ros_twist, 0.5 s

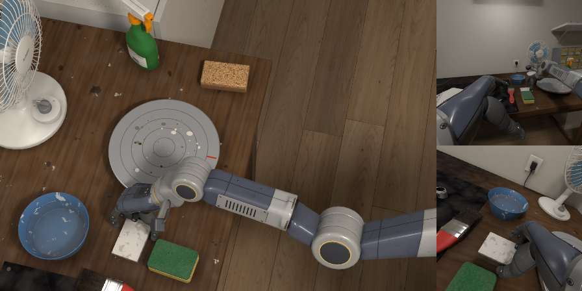R 778 -147 23, 4 29 -96, 99 -11 1, 50, tips 15 2 125, 15 91 125, 6 44 74, -10 40 66, -22 39 59. L 434 43 186, 42 -59 -69, -90 -16 -41, 96, tips 15 12 123, 21 -106 124, 4 -106 125, -13 -107 122, -28 -104 102. Camera 442 304 1471, 13 -43 -90, -97 -24 -3

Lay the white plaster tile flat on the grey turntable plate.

right_twist: {linear: {x: -0.001, y: 0.005, z: -0.019}, angular: {x: 0.00, y: 0.00, z: 0.00}}
right_gripper: {position: 0.050}
right_thumb: {thumb_x: 0.000, thumb_y: 0.000, thumb_z: 0.000}
right_index: {index_x: 0.000, index_y: 0.000, index_z: 0.000}
right_middle: {middle_x: 0.000, middle_y: 0.000, middle_z: 0.000}
right_ring: {ring_x: 0.000, ring_y: 0.000, ring_z: 0.000}
right_little: {little_x: 0.000, little_y: 0.000, little_z: 0.000}
left_twist: {linear: {x: 0.000, y: 0.000, z: 0.000}, angular: {x: 0.00, y: 0.00, z: 0.00}}
left_gripper: {position: 0.096}
left_thumb: {thumb_x: 0.000, thumb_y: 0.000, thumb_z: 0.000}
left_index: {index_x: 0.000, index_y: 0.000, index_z: 0.000}
left_middle: {middle_x: 0.000, middle_y: 0.000, middle_z: 0.000}
left_ring: {ring_x: 0.000, ring_y: 0.000, ring_z: 0.000}
left_little: {little_x: 0.000, little_y: 0.000, little_z: 0.000}
